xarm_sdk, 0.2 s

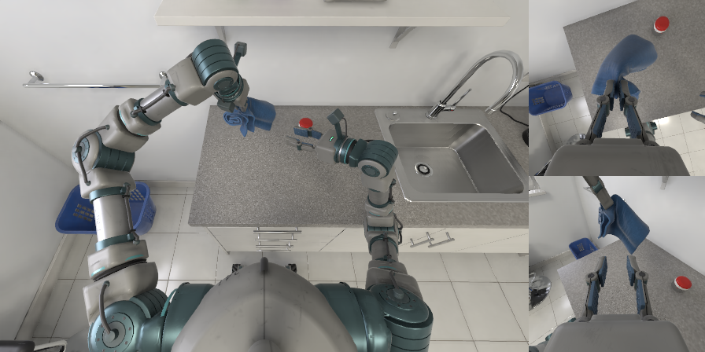R 461 -87 1214, 57 76 -31, 81 -59 2, 33. L 543 66 1252, 50 -9 -86, -32 -95 -8, 7. Base. Head 0 60. Camera 69 -1 1676, 50 0 -87, 0 -100 0
right.set_servo_cartesian([461.4, -87.4, 1213.8, 175.4, -72.0, 58.1])
right.set_gripper_position(290)
left.set_servo_cartesian([542.5, 65.8, 1252.0, -174.7, -30.3, -21.1])
left.set_gripper_position(60)
base.move(0.0, 0.0, 0.0)
head.move(-0.1, 60.0)

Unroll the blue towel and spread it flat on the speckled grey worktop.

right.set_servo_cartesian([462.8, -73.2, 1220.2, 175.5, -73.8, 57.0])
left.set_servo_cartesian([546.0, 71.0, 1273.5, -176.2, -32.7, -14.9])
left.set_gripper_position(37)
base.move(0.1, -0.1, 0.0)
head.move(-0.1, 59.9)
